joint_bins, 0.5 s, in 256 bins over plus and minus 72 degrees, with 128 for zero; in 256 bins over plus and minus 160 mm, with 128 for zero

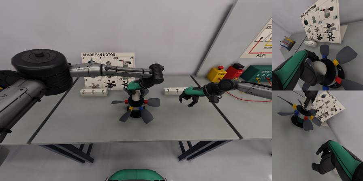R joints 110 78 -124 106 106 -37 -28, 468 -299 102, -1 0 -100, 70 71 -1, 20, tips 15 23 124, 16 71 126, 6 44 74, -10 40 66, -21 39 60. L joints 97 8 -103 87 67 -104 132, 491 1 145, -1 1 -100, -58 -82 0, 45, tips 15 -14 124, 24 -73 125, 6 -74 125, -10 -42 56, -22 -42 51. Torso joints 296. Base. Head 0 39. Camera 118 0 536, 73 0 -69, 0 -100 0

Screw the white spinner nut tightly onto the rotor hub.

128 128 128 128 128 128 128 52 128 128 128 128 128 128 128 128 128 128 128 128 128 128 128 127 128 128 128 128 128 128 81 128 128 128 128 128 128 128 128 128 128 128 128 128 128 128 128 128 128 128 128 128
